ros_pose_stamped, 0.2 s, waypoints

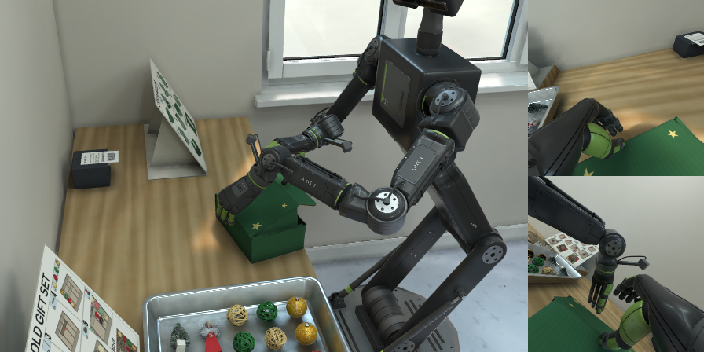R 450 73 980, 60 28 -75, 68 32 66, 70, tips 15 1 124, 21 86 125, 4 86 126, -13 86 121, -27 89 109. L 579 112 904, -2 -40 -91, -97 -22 12, 9, tips 14 -34 125, 21 -57 126, 4 -58 126, -12 -58 122, -28 -60 109. Base. Camera 802 1416 1791, -20 -84 -51, -98 22 2
right_pose: {position: {x: 0.4498, y: 0.0729, z: 0.9800}, orientation: {x: 0.503, y: 0.790, z: 0.298, w: 0.188}}
right_gripper: {position: 0.0696}
right_thumb: {thumb_x: 0.0150, thumb_y: 0.0015, thumb_z: 0.1242}
right_index: {index_x: 0.0214, index_y: 0.0863, index_z: 0.1255}
right_middle: {middle_x: 0.0041, middle_y: 0.0858, middle_z: 0.1255}
right_ring: {ring_x: -0.0126, ring_y: 0.0864, ring_z: 0.1215}
right_little: {little_x: -0.0275, little_y: 0.0891, little_z: 0.1092}
left_pose: {position: {x: 0.5786, y: 0.1119, z: 0.9036}, orientation: {x: 0.773, y: -0.600, z: 0.117, w: 0.171}}
left_gripper: {position: 0.0088}
left_thumb: {thumb_x: 0.0140, thumb_y: -0.0337, thumb_z: 0.1249}
left_index: {index_x: 0.0209, index_y: -0.0575, index_z: 0.1257}
left_middle: {middle_x: 0.0040, middle_y: -0.0575, middle_z: 0.1256}
left_ring: {ring_x: -0.0124, ring_y: -0.0580, ring_z: 0.1218}
left_little: {little_x: -0.0277, little_y: -0.0596, little_z: 0.1094}
base: {forward: 0.0000, left: 0.0000, turn_left: 0.000}

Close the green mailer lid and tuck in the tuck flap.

right_pose: {position: {x: 0.4531, y: 0.0732, z: 0.9899}, orientation: {x: 0.503, y: 0.790, z: 0.297, w: 0.188}}
right_gripper: {position: 0.0687}
right_thumb: {thumb_x: 0.0150, thumb_y: 0.0034, thumb_z: 0.1242}
right_index: {index_x: 0.0214, index_y: 0.0865, index_z: 0.1255}
right_middle: {middle_x: 0.0042, middle_y: 0.0860, middle_z: 0.1256}
right_ring: {ring_x: -0.0126, ring_y: 0.0866, ring_z: 0.1215}
right_little: {little_x: -0.0273, little_y: 0.0893, little_z: 0.1096}
left_pose: {position: {x: 0.5858, y: 0.1126, z: 0.9022}, orientation: {x: 0.775, y: -0.598, z: 0.108, w: 0.175}}
left_gripper: {position: 0.0072}
left_thumb: {thumb_x: 0.0147, thumb_y: -0.0355, thumb_z: 0.1248}
left_index: {index_x: 0.0209, index_y: -0.0577, index_z: 0.1258}
left_middle: {middle_x: 0.0040, middle_y: -0.0577, middle_z: 0.1257}
left_ring: {ring_x: -0.0125, ring_y: -0.0580, ring_z: 0.1218}
left_little: {little_x: -0.0276, little_y: -0.0596, little_z: 0.1094}
